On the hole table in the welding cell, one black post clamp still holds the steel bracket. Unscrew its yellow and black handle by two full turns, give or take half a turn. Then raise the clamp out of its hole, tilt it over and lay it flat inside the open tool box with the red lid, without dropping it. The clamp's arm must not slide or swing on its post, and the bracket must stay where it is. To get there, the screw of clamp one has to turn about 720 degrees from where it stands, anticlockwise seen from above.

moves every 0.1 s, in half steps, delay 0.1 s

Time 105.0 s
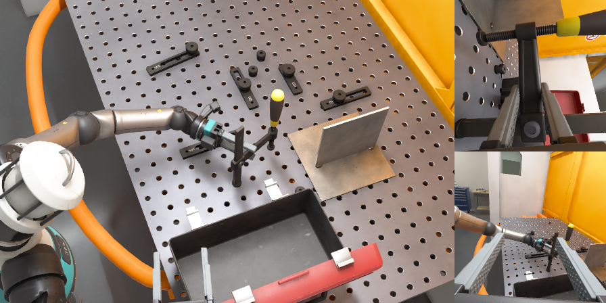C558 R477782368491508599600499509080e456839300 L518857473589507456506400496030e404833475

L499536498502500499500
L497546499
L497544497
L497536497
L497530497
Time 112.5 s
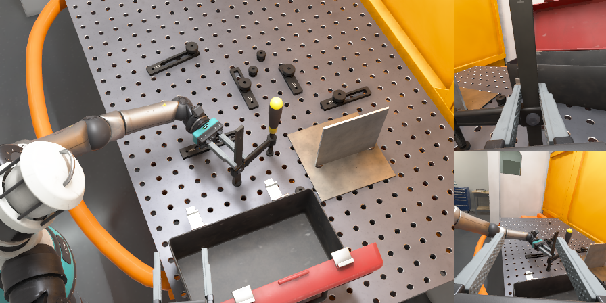C558 R477782368491508599600500509080e456839300 L509855464570505429428499430024e412832471

L499482498
L499474498
L499470498
L499472498
L499472498
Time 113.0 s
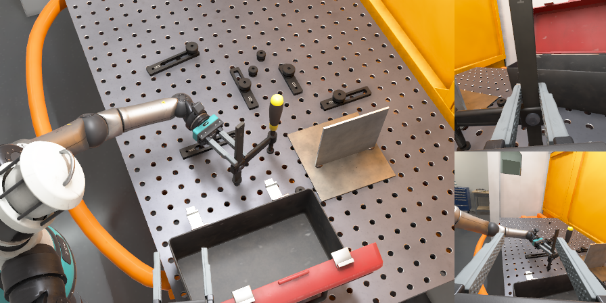C558 R477782368491508599600500509080e456839300 L509851464570505428428499430024e410832473

L501478502
hold
hold
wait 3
L497494499502500495500
hold
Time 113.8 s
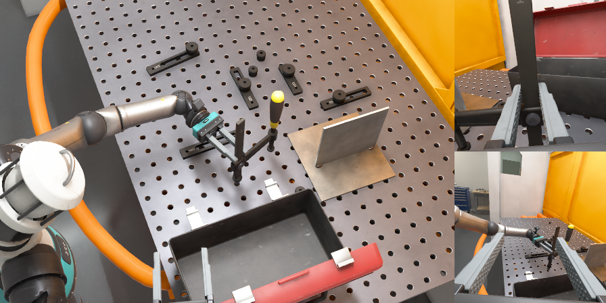C558 R477783368491508599600500509080e456839300 L509848464570504428428499430024e409831474

hold
hold
L498488496507504497500
L498478495514510496500
L498466490521518493500
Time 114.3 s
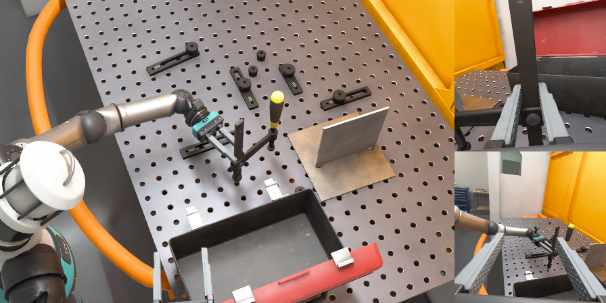C558 R477782368491508599600500509080e456839300 L508847463568506427427502432024e409831475

L498462486526524490500
L497458479530526489500
L498458475533528490500
L497458473535528489500
L498462470535528489500
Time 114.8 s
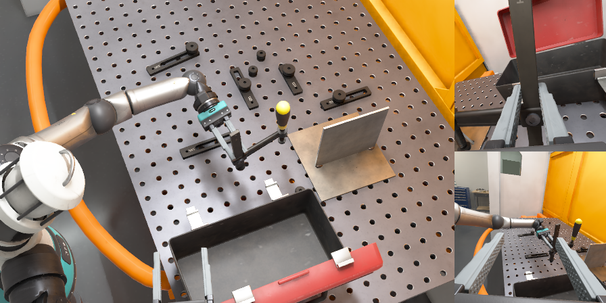C558 R477782368491508599600499509080e456839300 L508839459552522418415520451024e417820476

L498468470535528489500
L500472470533528490500
L500474470533530490500
L501480467532530488500
L501484467532528488500
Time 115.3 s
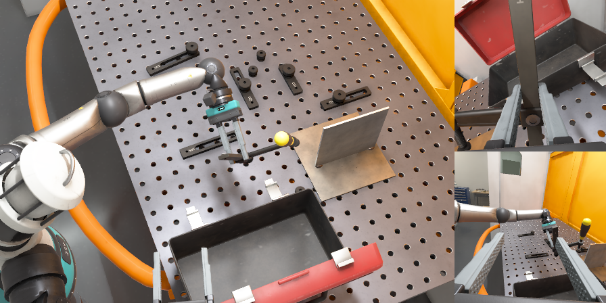C558 R477783368491508599600500509080e456839300 L507832451531547417408536486024e427808473

L501488467533528490500
L500490465531528491500
L502494464531528491500
L500500465531528491500
L502502464530528489500
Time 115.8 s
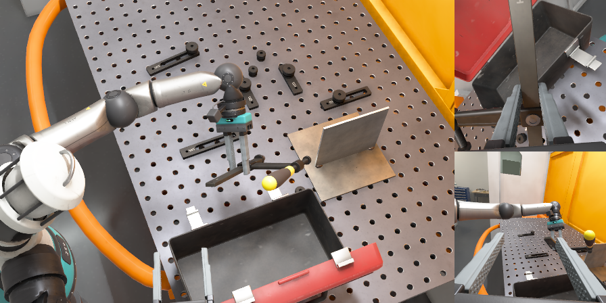C558 R477783368491508599600500509080e456839300 L507830441514570430412541524024e434799467

L502506464533528490500
L503508463533528490500
L503512463531530491500
L505516463531528491500
L505520463531528491500e520486471
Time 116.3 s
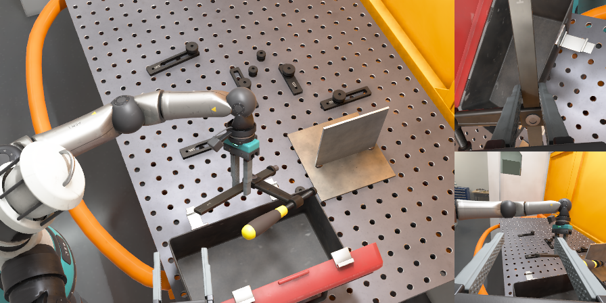C558 R477782368491508599600500509080e456839300 L508834430502590456428532562024e440795459

L505520463531528491500e519488470
L505522463531528491500e518490468
L504528465531528491500
L504526470528526490500
L506522473525524491500
